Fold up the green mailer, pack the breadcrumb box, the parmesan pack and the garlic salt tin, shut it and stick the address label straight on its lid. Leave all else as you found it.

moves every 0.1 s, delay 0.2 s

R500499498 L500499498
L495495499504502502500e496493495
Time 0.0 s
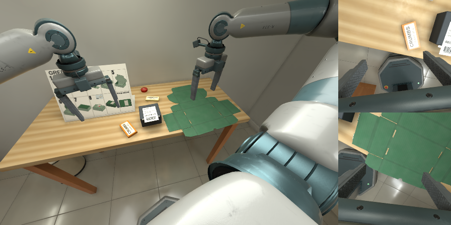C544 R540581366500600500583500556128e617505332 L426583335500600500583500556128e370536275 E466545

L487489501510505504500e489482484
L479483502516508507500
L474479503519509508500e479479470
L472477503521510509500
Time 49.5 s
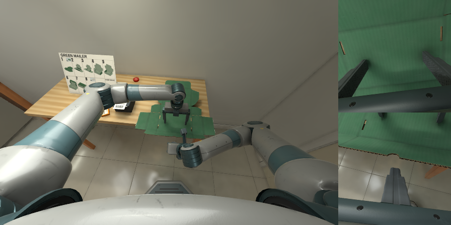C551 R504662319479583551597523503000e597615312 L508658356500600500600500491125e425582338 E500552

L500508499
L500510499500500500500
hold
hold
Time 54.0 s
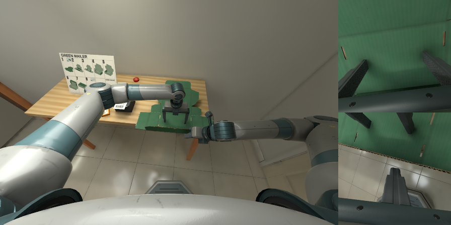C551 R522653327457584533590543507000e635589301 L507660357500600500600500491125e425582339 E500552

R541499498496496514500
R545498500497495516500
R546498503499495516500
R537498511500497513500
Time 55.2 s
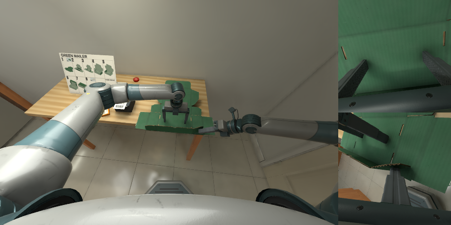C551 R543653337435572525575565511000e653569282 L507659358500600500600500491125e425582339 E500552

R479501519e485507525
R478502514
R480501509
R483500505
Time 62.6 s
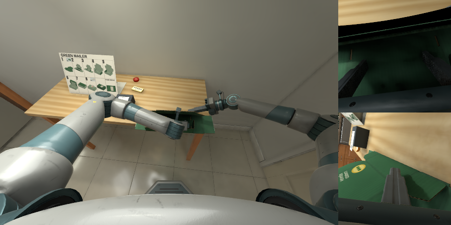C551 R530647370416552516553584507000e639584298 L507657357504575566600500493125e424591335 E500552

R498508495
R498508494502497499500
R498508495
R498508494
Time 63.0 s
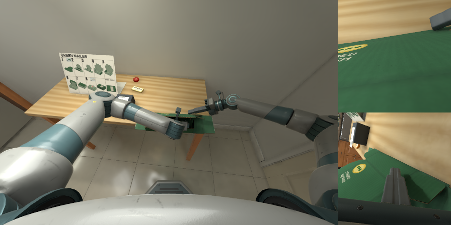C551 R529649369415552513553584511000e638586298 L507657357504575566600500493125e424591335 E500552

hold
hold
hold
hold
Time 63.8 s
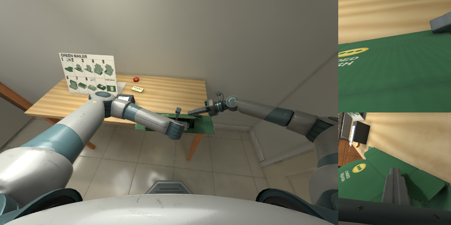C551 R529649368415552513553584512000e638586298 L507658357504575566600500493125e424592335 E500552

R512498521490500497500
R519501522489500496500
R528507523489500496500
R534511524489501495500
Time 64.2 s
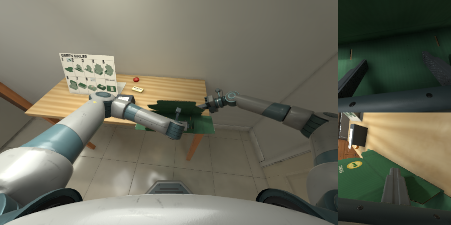C551 R532649374416554508555584504000e635585303 L507658357504575566600500493125e424592335 E500552

R537512518490501494500e491494514
R536509510492500494500
R526505503495500495500
R515502500
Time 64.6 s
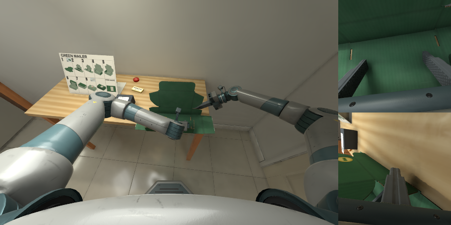C551 R543652380420559502559580494000e632583306 L507658357504575566600500493125e424592335 E500552

hold
hold
hold
hold
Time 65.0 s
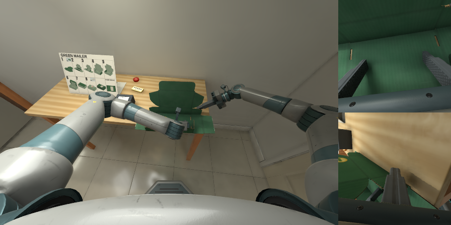C551 R547653380421561501561579493000e633582307 L507658357504575566600500493125e424591335 E500552

R499499490500500499500
R499499482500500498500
R499499476502500498500
R500500475504500499500
R497500476507500499500
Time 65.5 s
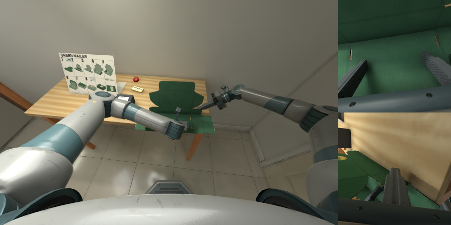C551 R547653376422563501562578493000e635581304 L507658357504575566600500493125e424591335 E500552

R495500476510500499500
R490500476513499499500
R486499476514499499500e514496481
R478499477514499500500
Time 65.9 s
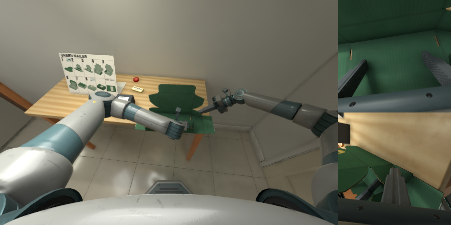C551 R546653371423563507563577499000e639580299 L507658357505575566600500493125e423591335 E500552

R472500479513499500500
R471501485512499500500
R474501491510499500500
R477501495509499500500
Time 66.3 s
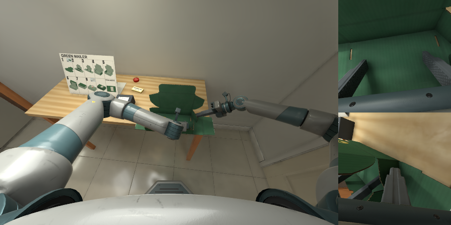C551 R541653365423562517564576510000e644579294 L507658356506576565600500491125e422591335 E500552

R480500498507499500500
R481500500506499500500
R482500502504499500500e493500511
R487500502
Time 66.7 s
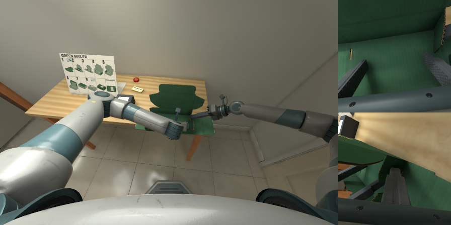C551 R535653363423560523564575519000e643580295 L507658356506576565600500491125e423591335 E500552

hold
hold
hold
hold
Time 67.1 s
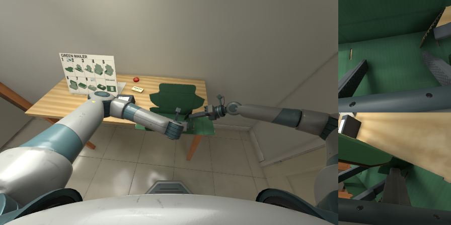C551 R532653364423560523564574520000e642579297 L507658356506576565600500491125e423591335 E500552

R515497492498501499500
R533495484496503498500
R550492478494504496500
R558490475492503496500 L500509500
R561491473490502496500 L499505500
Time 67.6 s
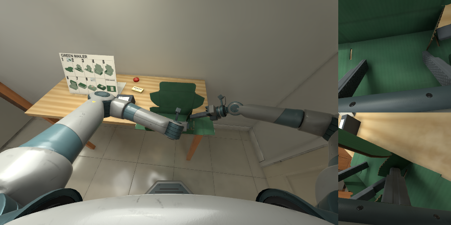C551 R537652361424561523565574518000e647576291 L507658356506576565600500491125e423591335 E500552

R561494470489501496500e524478462 L499500500499499500500
R561497468488501496500 L498496499e501495502
R559498466488500496500 L497492499499498500460
R551504463488500496500 L491491500499498500460
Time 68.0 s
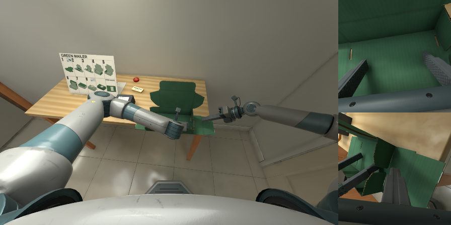C551 R554650354427566520568572510000e653571281 L507658356506576565600500491125e423591335 E500552

R541512460489500496500 L485492501500499500460
R533519459489500496500 L479496503500499500487
R527523461490500496500 L477499504
R517525471 L476500505
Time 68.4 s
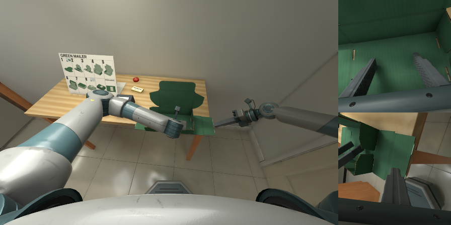C551 R570651343430571512571570501000e658566270 L505656356505577564600500492084e421589335 E500552

R506528482496500498500 L478500505e478494498
R497528491 L483502503
R493527495499500499500 L490505501
R494520497 L495508500
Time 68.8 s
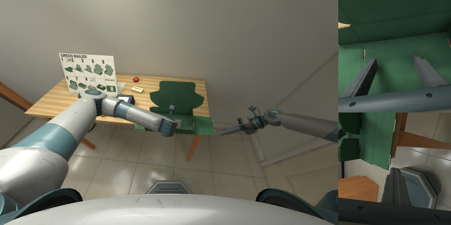C551 R577659333432574506573568495000e659566266 L498656358505577564600500493080e414588334 E500552

L498509499
L499509499
L499509499
L499509499
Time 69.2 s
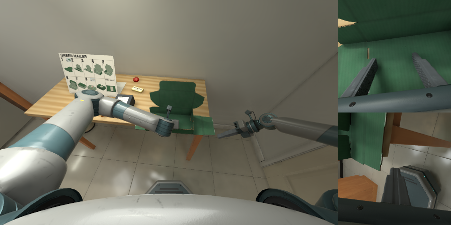C551 R575666332433574505574567494000e658569268 L496658358505577564600500493079e412588333 E500552

hold
hold
hold
L499509499
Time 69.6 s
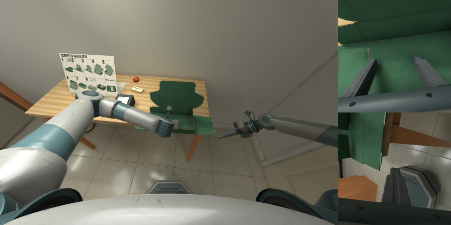C551 R576666333433574505574567494000e658569269 L496658359505576565600500493079e412589334 E500552

R494500501 L499510499495500501500
R486502504 L499510500488500501500e498492503
R477504506 L499511500482500502500
R472506507 L499511500478500502500
R475499507 L499511500476500502500
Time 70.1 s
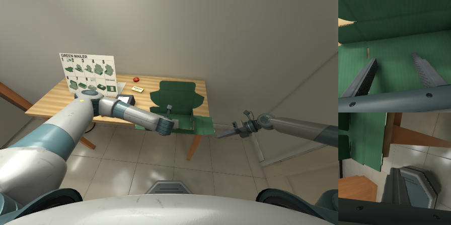C551 R574666333433574505574567494000e658570270 L496658359504579561600500493079e412588334 E500552

R484487505 L499512500476500502500e500486505
R492475504 L499512500476500502500
R495469503e504485498 L499512500477500502500
R494467502 L500511500478500502500
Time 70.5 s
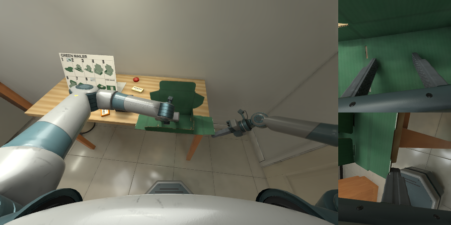C551 R567665335433574505574567494000e656571274 L496659359503593537600500493079e410581337 E500552

R492467501 L500511500479500502500
R489466501 L499511500480500502500
R485465500 L499511499481500502500
R481465501 L499510499482500502500
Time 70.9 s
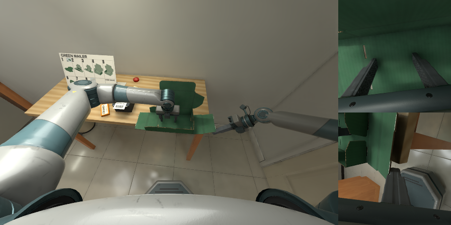C551 R565656336433574506574567494000e657567273 L496659359501599516600500492079e412578338 E500552

R477465501 L499509499482500502500
R474466502 L499508500482500502500
R472469502 L499508500482500502500
R475475501 L499508499485500501500
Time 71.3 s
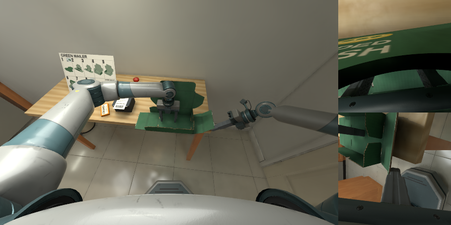C551 R559644336433574506574567494000e657563274 L496659360499600493600500492079e417578339 E500552

R482485500 L499508499e513504501
hold
L499509499499499500500
hold
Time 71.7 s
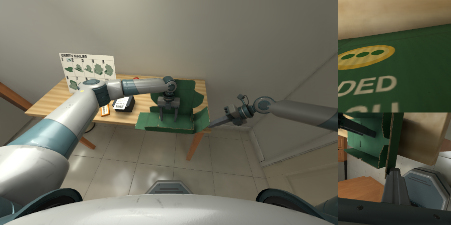C551 R553638336433574506574567494000e656563277 L496659359498598479600500492079e421579339 E500552

R499499500
hold
hold
R493495504
R486490508
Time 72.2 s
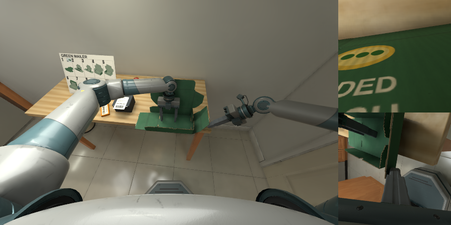C551 R553638336433574505574567494000e656563277 L496659360498598479600500492079e421578339 E500552

R479486515500500499500
R475485521500500498500e486497531
R473487526500500497500
R473489528500500497500
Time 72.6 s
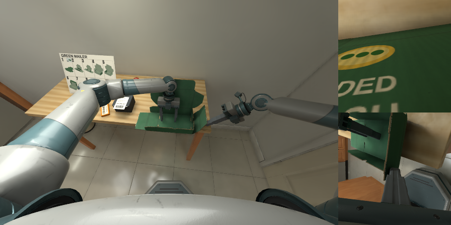C551 R548635340434575505574567494000e654563282 L496659360498598480600500492079e421578340 E500552

R472492527500500496500
R472493526500500495500
R472494522500500493500
R473495519500501491500e474491540
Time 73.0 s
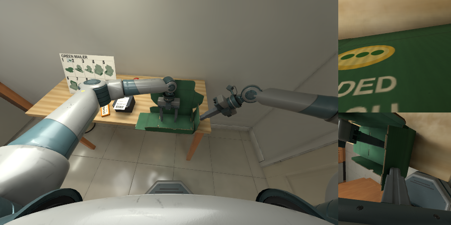C551 R540633348437577505577564494000e648563294 L496660360498598479600500492079e421579339 E500552

R474498513499501490500
R476501510500500489500
R483502506500500491500
hold
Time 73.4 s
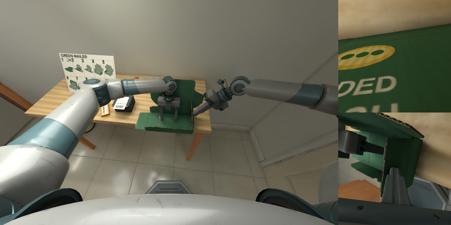C551 R533631353443582504582557493000e642560303 L496659360498598480600500492079e421578339 E500552

hold
hold
R498500500
hold
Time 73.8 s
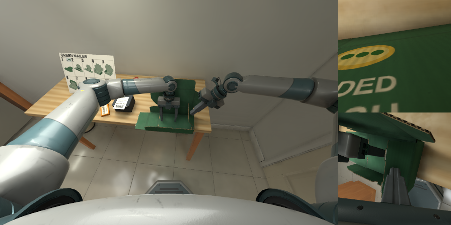C551 R530631354449586504586551493000e637558309 L496659359498598480600500492079e421578339 E500552

L499509499501500500500
L499510499505500500500
L499510499511500499500
L499511499516500499500
R499500500500500500515 L499511499518500498500
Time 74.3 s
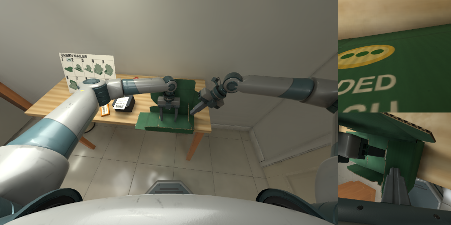C551 R530631354449586504586551493000e637558309 L496659359498598481600500492079e420578339 E500552

R499503500499500498500 L499510499519500498500
R500507500499500495531 L499509499519500498500
R502510500499500491500 L499508499519500499500e490502497
R503511500499500488515 L498507499520500498500
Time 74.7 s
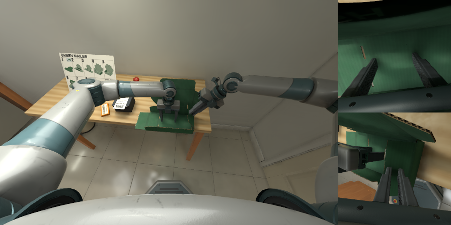C551 R530631354449586504586551493015e637558310 L496659360500600499600500492079e415578339 E500552

R506512499499500487500 L498507499521500498500
R506512499499500486509 L498507498522500498500
R506512499498500485500 L498507498521500499500
R503511499498500484500 L498507498520500499500
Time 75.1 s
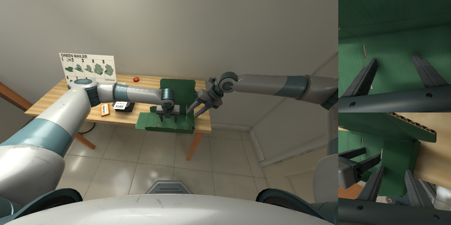C551 R531635354459591503591541493058e632556315 L497659359502597524600500492079e412578338 E500552

R500511499498500482500 L498508498519501499500
R497510500499500481500 L498508498517501499500e502515495
R496511500499500481500 L498508498512501499500
R496512500499500482500
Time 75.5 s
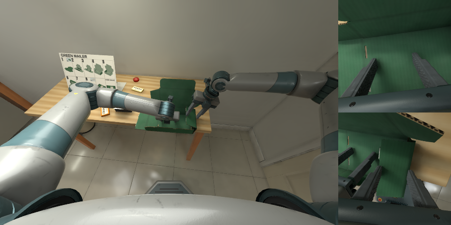C551 R532638354472596502596528492058e627554320 L496658359503590543600500493079e411581336 E500552

R497513500499500485500
R499513500499500487496e470497519
R500514500499500491500
R500516500499499494500
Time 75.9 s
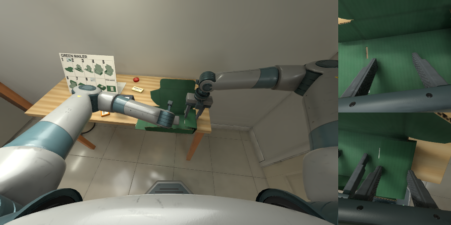C551 R531642354493600501599508492058e613552329 L497658359504584554600500493079e412583336 E500552

R501516499
hold
R502515499500500499500
R501515499
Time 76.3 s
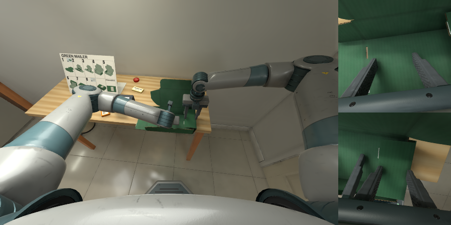C551 R531643354499600500600501492055e609551332 L497659360504584554600500493079e412584336 E500552

hold
hold
hold
hold
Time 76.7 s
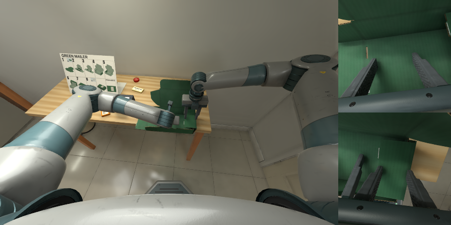C551 R531643354501600500600499492055e608551333 L497659360504584554600500493079e412584337 E500552

R501505499500500504500
R501497499500500506522
R502495499501500507500
R503495499501500507500
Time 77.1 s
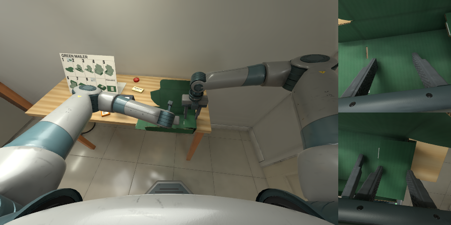C551 R531643354501600500600499492054e608551333 L497658360504584554600500493079e412583337 E500552

R505494499501500506500
R506497499501500506500
R504502499500500505500
R502505499500500505500
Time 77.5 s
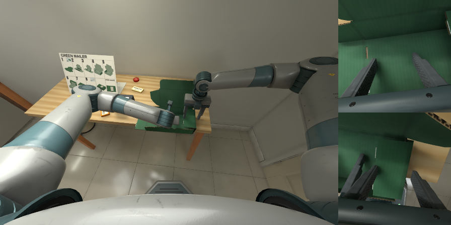C551 R532642353495600501600505492076e613551329 L496658359504584553600500493079e412583336 E500552

R500508499500500505500
R499508499500500505491
R498506500
R496504500500500501486
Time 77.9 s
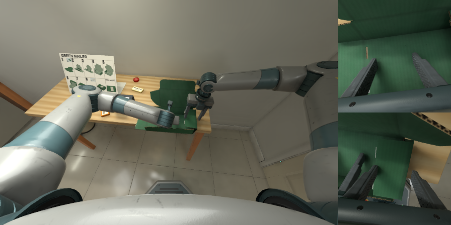C551 R533643353488599501599512492077e619554326 L496658359504584554600500493079e412583336 E500552

R494502500
R493502500500500499493
R494501500
R495501500
